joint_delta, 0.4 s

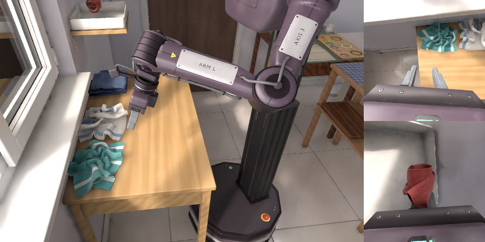R joints -44 81 42 86 -42 -10 1, 532 -644 1193, 67 -22 -71, 67 -22 71, 10. L joints 40 28 -43 93 -84 -52 99, 536 112 1058, 33 -9 -94, -41 -91 -6, 38. Torso joints 944. Base. Camera 633 753 1577, -29 -72 -64, -93 37 0

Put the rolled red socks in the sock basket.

R496506480495521505506496 B500500500
